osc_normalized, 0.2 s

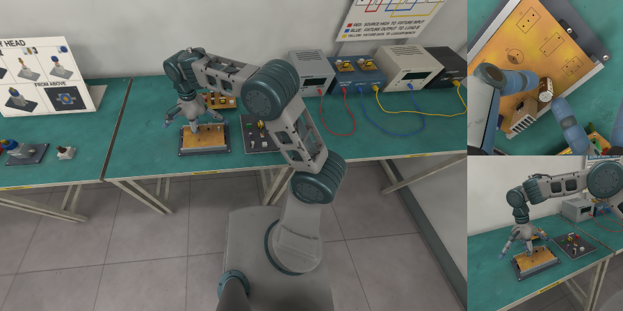R 474 354 65, 1 0 -100, 99 17 1, 27, tips 0 -23 158, 123 0 139, 0 23 158, -124 0 139. Camera 7 168 641, 50 4 -86, 7 -100 0

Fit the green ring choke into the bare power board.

[-0.001, -0.004, 0.073, 0.000, 0.000, 0.000, 0.66, 0.000, 0.000, 0.000, 0.005, 0.000, -0.007, 0.000, 0.000, 0.000, 0.000, 0.000, 0.000]
